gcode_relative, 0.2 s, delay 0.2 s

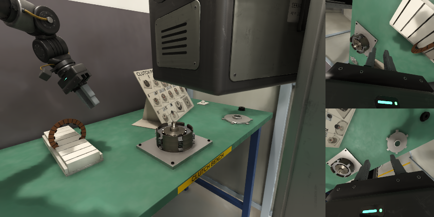R 443 -281 242, 0 0 -100, 0 -100 0, 58. L 439 275 184, -27 -44 -85, 73 48 -48, 22. Base. Camera -177 302 328, 87 -40 -29, -43 -90 -4

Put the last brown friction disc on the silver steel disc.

T2 G91 G1 X11.5 Y24.2 Z2.6 A5.3 B-4.4 C-4.7 S22.3
